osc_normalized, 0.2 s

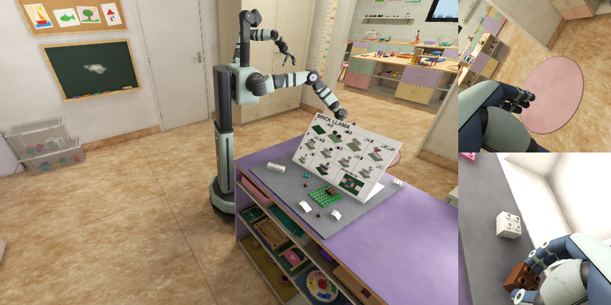R 455 -505 45, 0 0 -100, -69 -72 0, 26, tips 13 19 104, 20 57 105, 5 58 105, -9 34 52. L 525 255 378, 0 0 -100, -100 0 0, 81, tips 13 10 103, 18 -89 104, 3 -89 105, -11 -90 102. Base. Camera -443 -1400 752, 22 81 -55, 96 -28 -3

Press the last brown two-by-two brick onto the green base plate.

[-0.005, -0.016, 0.193, 0.000, 0.000, 0.000, 0.73, 0.000, 0.000, 0.000, -0.002, -0.002, 0.006, 0.000, 0.000, 0.000, 0.000, 0.001, -0.007, 0.000, 0.000, 0.000, 0.000, 0.000, 0.000, -1.00, 0.000, 0.000, 0.000, 0.000, 0.000, 0.000, 0.000, 0.000, 0.000, 0.000, 0.000, 0.000, 0.000, 0.000, 0.000]
